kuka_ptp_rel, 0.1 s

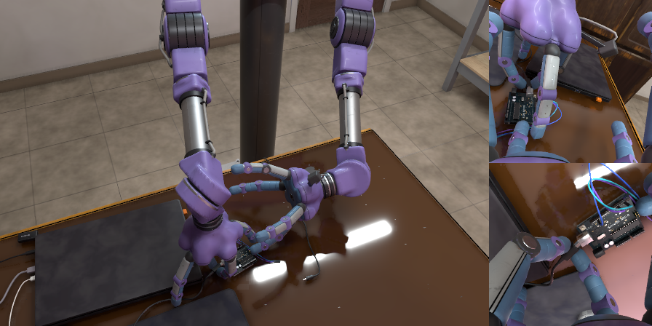R joints 58 3 23 33 -94 -6, 768 -283 21, 3 5 -100, 85 52 5, 5, tips 0 -13 178, 116 0 177, 2 12 178, -116 0 177. L joints 45 -14 20 -119 80 -159, 690 -194 112, 13 -99 -8, -37 -12 92, 195, tips 0 110 179, 110 0 179, 1 -110 179, -110 0 179. Camera 1271 -327 904, -67 14 -73, 20 98 1

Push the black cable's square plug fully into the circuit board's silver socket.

R: PTP_REL {A1 0.16, A2 -0.03, A3 -0.29, A4 -0.15, A5 0.20, A6 0.40}
R: GRIP(0.0)
L: PTP_REL {A1 0.81, A2 0.12, A3 -1.40, A4 0.47, A5 -0.01, A6 -0.65}
